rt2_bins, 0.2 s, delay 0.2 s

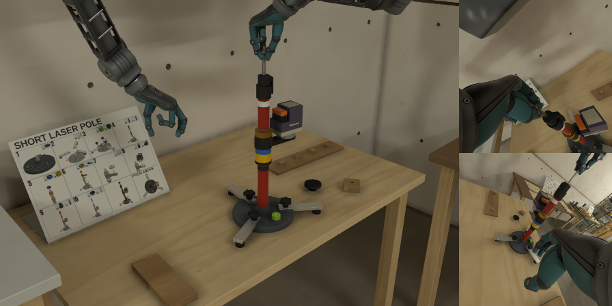R 29 -356 294, 0 0 -100, 62 78 0, 57, tips 15 11 124, 24 82 125, 7 83 125, -10 40 66. L 181 -127 491, -5 -5 -100, 99 11 -6, 0, tips 16 -42 124, 24 -56 125, 6 -53 124, -10 -43 55. Base. Camera 1109 -988 805, -71 56 -42, 63 78 -2

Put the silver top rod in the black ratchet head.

0 128 128 128 128 128 128 105 128 128 128 128 128 128 128 128 128 128 128 128 128 127 126 128 128 128 255 128 127 128 128 128 128 128 128 128 128 128 128 128 128 128
